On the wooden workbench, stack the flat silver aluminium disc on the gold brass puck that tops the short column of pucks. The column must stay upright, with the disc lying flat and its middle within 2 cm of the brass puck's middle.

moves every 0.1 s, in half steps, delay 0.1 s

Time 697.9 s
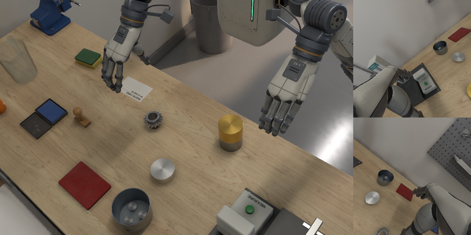C552 R452674421500600500435500424096t515488623i521606624m504606625r487607622l472604602e444649500 L540669380499600501566500575096t515512623i521394624m504394625r487393622l472396602e596674409

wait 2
Li501500500r500511501l500502501
Li502500500m501500500r500542494l502524507
Li502500500m502500500r502563467l506554496
Lr503551448l507561468
Ll505539455
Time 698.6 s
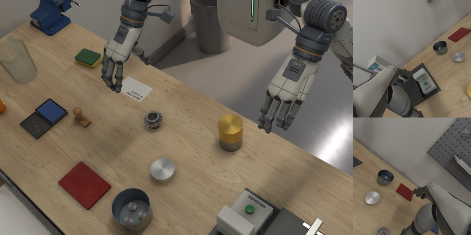C552 R452674421500600500435500424096t515488623i521606624m504606625r487607622l472604602e444649500 L540669380499600501566500575096t515512623i523395624m505394625r488437614l474423609e596674409

Ll501511465
Ll500499484
Lr500500495l500499494
L494504500l501500497
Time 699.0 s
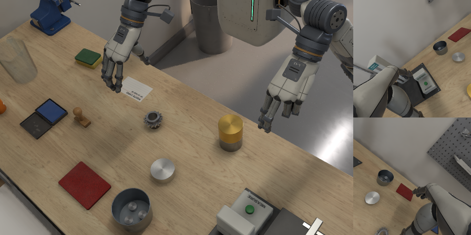C552 R452674421500600500435500424096t515488623i521606624m504606625r487607622l472604602e444649500 L540669380499600501566500575096t515512623i523394624m506394625r490460570l478461562e596674409

L485510500500502500500e500500500
L477518501500506500500e503500501
L473522502500506500500e503496501
L465526503500506500500e500496500
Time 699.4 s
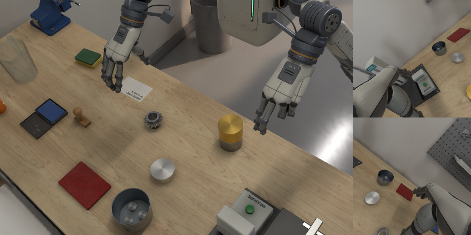C552 R452674421500600500435500424096t515488623i521606624m504606625r487607622l472604602e444649500 L537671380499600501567500574096t515512623i523394624m506394625r490460567l479461560e596674409

L458528504500508500500e495500498
L452532504500508500500
L448534504501510502500
L445538502501510502500
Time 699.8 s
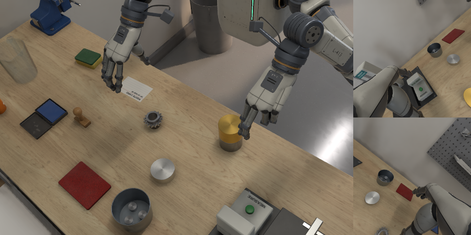C552 R452674421500600501435500424096t515488623i521606624m504606625r487607622l472604602e444649500 L527678381500600501572500570096t515512623i523394624m506394625r490460566l479461560e593676409

L443542503500510500500
L438542505498512501500
L433544505498514501500
L433546505500512500500
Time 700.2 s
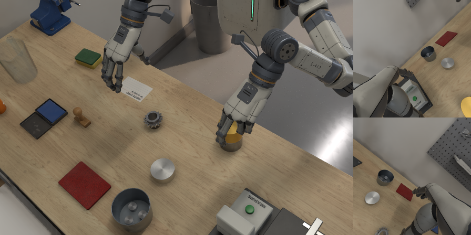C552 R452674421500600501435500424096t515488623i521606624m504606625r487607622l472604602e444649500 L516686382499600501577500564096t515512623i523394624m506394625r490460566l479461560e587679408

L431546506500512500500
L429546507500514500500
L428546509498514501500
L426546510499514503500
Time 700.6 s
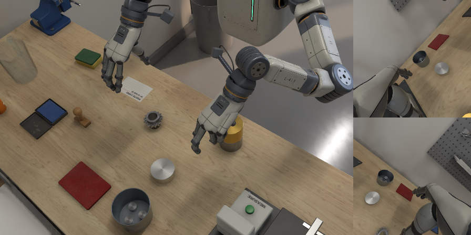C552 R452674421500600501435500424096t515488623i521606624m504606625r487607622l472604602e444649500 L501696383500600502583499556096t515512623i523394624m506394625r490460566l479461560e577684407

L427544512501512502500
L429546511500512500500
L432546512498512501500
L435546511499512503500
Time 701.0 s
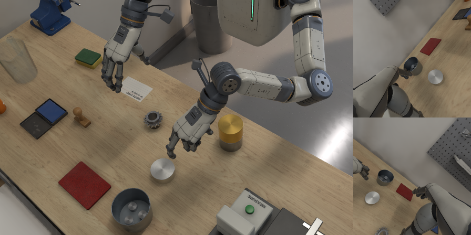C552 R452674421500600501435500424096t515488623i521606624m504606625r487607622l472604602e444649500 L484707385500600502588499547096t515512623i523394624m506394625r490460566l479461560e563689409

L442544510501512502500
L445546509500512500500
L449546507498510501500
L457546506498508501500
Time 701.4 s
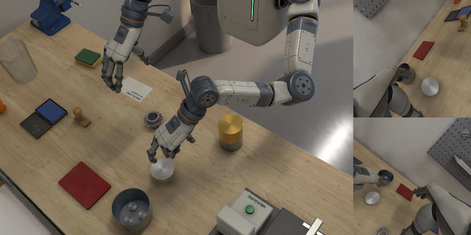C552 R452674421500600501435500424096t515488623i521606624m504606625r487607622l472604602e444649500 L471717387500600502592499539096t515512623i523394624m506394625r490460566l479461560e554691412

L464546506501508502500
L471542503501508502500
L480538504498508501500
L488532503498506501500
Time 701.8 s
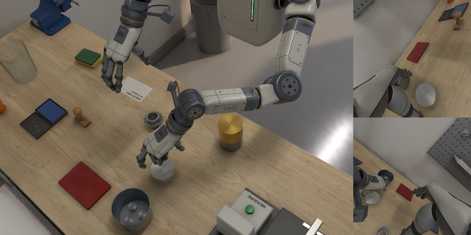C552 R452674421500600501435500424096t515488623i521606624m504606625r487607622l472604602e444649500 L464726389500600502595499533096t515512623i523394624m506394625r490460566l479461560e549693415

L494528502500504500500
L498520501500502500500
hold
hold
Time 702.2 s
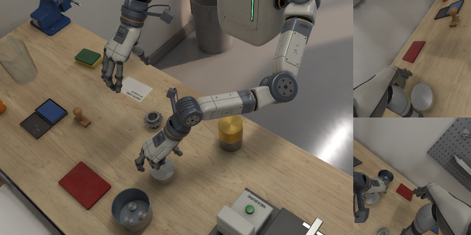C552 R452674421500600501435500424096t515488623i521606624m504606625r487607622l472604602e444649500 L462732389500600501595500530096t515512623i523394624m506394625r490460566l479461560e548695416

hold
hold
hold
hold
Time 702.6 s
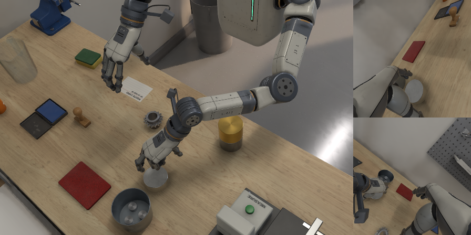C552 R452674421500600500435500424096t515488623i521606624m504606625r487607622l472604602e444649500 L462732389500600501595500530096t515512623i523394624m506394625r490460566l479461560e548695416

hold
L499500496497504499500
L495500493494508500500
L490500491489512500500
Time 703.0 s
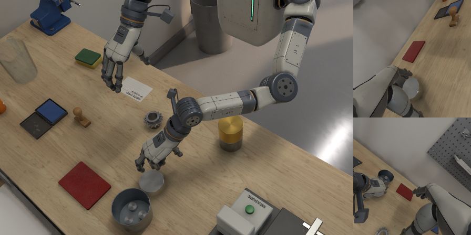C552 R452674421500600500435500424096t515488623i521606624m504606625r487607622l472604602e444649500 L462732388500600500596500528096t515512623i523394624m506394625r490460566l479461560e548694416

L487502490487514499500
L485502489484516498500
L483502485482518498500
L485504484480520499500
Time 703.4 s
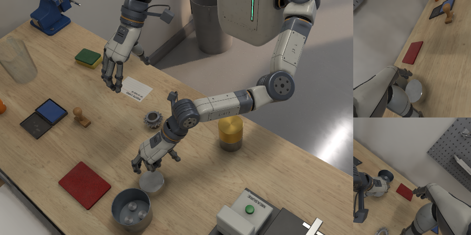C552 R452674421500600500435500424096t515488623i521606624m504606625r487607622l472604602e444649500 L460732386501600491598501519096t515512623i523394624m506394625r490460566l479461560e546693416

L486508486480522499500
L487510488480522497500
L489510487480520497500
L489512489482516498500
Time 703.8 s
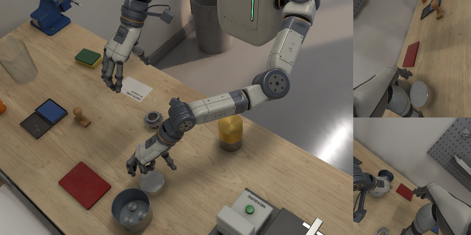C552 R452674421500600500435500424096t515488623i521606624m504606625r487607622l472604602e444649500 L457734382499597475600501501096t515512623i523394624m506394625r490460566l479461560e542692417

L490514491485514500500
L493512494489512500500
L499510496493510498500
L499508498496506500500
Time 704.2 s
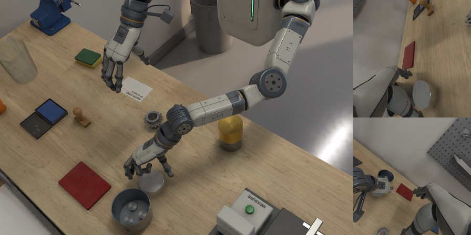C552 R452674421500600500435500424096t515488623i521606624m504606625r487607622l472604602e444649500 L455736380497594465600500491096t515512623i523394624m506394625r490460566l479461560e541692418

hold
L500500500
hold
hold
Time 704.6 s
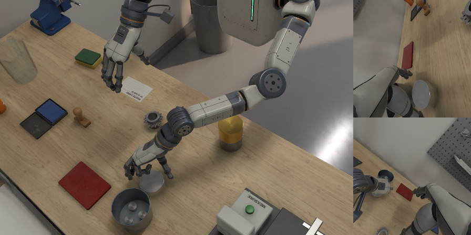C552 R452674421500600500435500424096t515488623i521606624m504606625r487607622l472604602e444649500 L455737380496593464599500489096t515512623i523394624m506394625r490460566l479461560e541692418

L500504500
L499508498
L499512498
L500510500
L500510500
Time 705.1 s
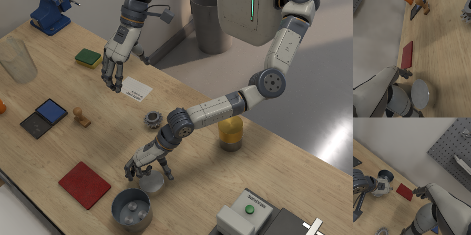C552 R452674421500600500435500424096t515488623i521606624m504606625r487607622l472604602e444649500 L455739379496593464599500489096t515512623i523394624m506394625r490460566l479461560e541693419

L500510500
L500512500
L500512500
L499512498
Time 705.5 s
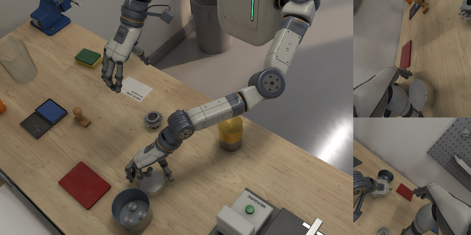C552 R452674421500600500435500424096t515488623i521606624m504606625r487607622l472604602e444649500 L455741379496593464599500489096t515512623i523394624m506394625r490460566l479461560e541693419

L499512498
L500512500
L500510500
L502508499
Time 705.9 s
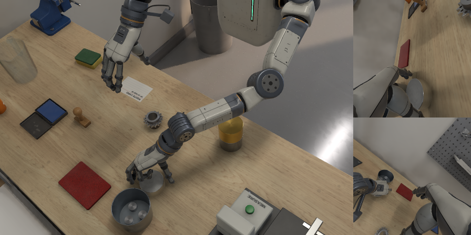C552 R452674421500600500435500424096t515488623i521606624m504606625r487607622l472604602e444649500 L455743379496593464599500489096t515512623i523394624m506394625r490460566l479461560e540694420

hold
hold
Lt500499500i501501500m500501500
L498502501t500497501i500505501m500502500l500500499
